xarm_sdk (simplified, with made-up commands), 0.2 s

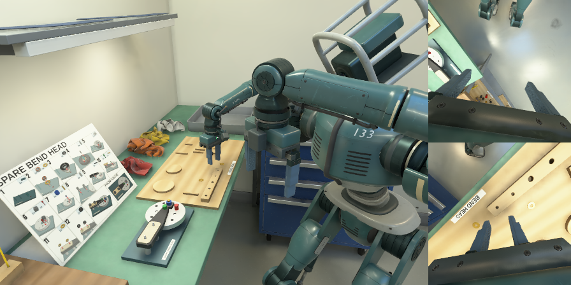R 231 -486 73, 1 0 -100, 96 26 1, 36. L 414 47 328, 0 0 -100, 0 100 0, 110. Base. Camera 779 442 662, -46 -78 -43, -85 53 -4
right.set_servo_cartesian([230.6, -485.5, 72.9, 179.4, -0.1, 105.3])
right.set_gripper_position(281)
left.set_servo_cartesian([414.1, 46.6, 327.5, -179.9, 0.0, -179.9])
left.set_gripper_position(850)
base.move(0.0, 0.0, 0.0)

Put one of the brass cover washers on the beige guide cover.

right.set_servo_cartesian([186.5, -512.8, 61.9, 179.9, -0.1, 107.8])
left.set_servo_cartesian([414.2, 46.5, 327.5, -180.0, 0.0, -179.9])
